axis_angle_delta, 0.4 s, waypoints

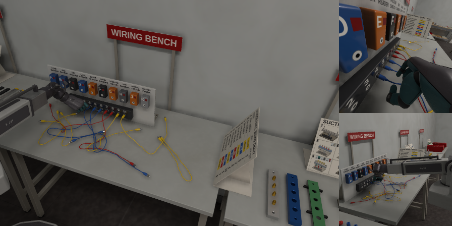R 716 148 82, 43 14 -89, 29 -96 -1, 9, tips 17 27 104, 17 69 105, 7 34 79, -8 30 72, -18 31 64. Base. Camera -98 -1035 1047, 68 44 -58, 58 -82 6

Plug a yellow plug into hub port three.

position: -4.7 6.2 -0.9; rotation: 0.29 0.07 -0.95 17.0; gripper: 0.9; thumb: 0.0 0.0 0.0; index: 0.0 -0.1 0.0; middle: -0.1 0.1 0.5; ring: 0.0 0.1 0.6; little: 0.0 0.1 0.6
base: 0.0 0.0 0.0
